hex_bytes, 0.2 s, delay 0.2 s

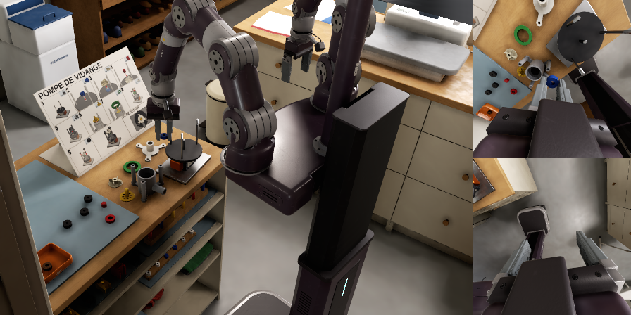R 246 849 1540, 0 100 0, 67 0 74, 94. L -166 971 1323, -1 100 -1, 100 1 7, 23. Base. Camera 1159, 4 62 78, 100 -6 0

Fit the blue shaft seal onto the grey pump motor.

7FD80580080080080000092C9008D88018017F3FFF800800800
